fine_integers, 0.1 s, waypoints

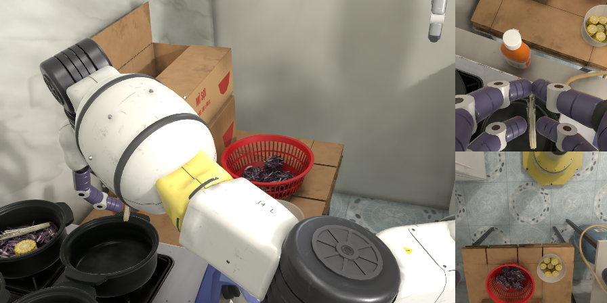R 467 0 639, 0 0 -100, -45 89 0, 202, tips 29 -117 235, 29 116 235, -29 116 235, -29 -116 235. L 737 724 417, 28 -28 -92, -70 -71 1, 0, tips 30 12 234, 29 -11 234, -29 -18 234, -29 20 235. Camera -47 1164 1039, 63 -57 -53, -70 -72 -5
46746,34,63930,-7239,30555,17,20170,2948,-11660,23465,2948,11638,23471,-2948,11638,23471,-2948,-11637,23472,73676,72422,41651,27100,-11071,5638,0,2955,1191,23388,2948,-1136,23365,-2948,-1801,23440,-2948,1988,23472

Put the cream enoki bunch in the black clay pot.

46747,1,63937,-7243,30570,2,20170,2948,-11659,23465,2948,11634,23473,-2948,11634,23473,-2948,-11634,23473,73128,75938,40744,27270,-11178,6372,50,2956,1119,23362,2948,-908,23277,-2948,-1389,23280,-2948,1553,23341
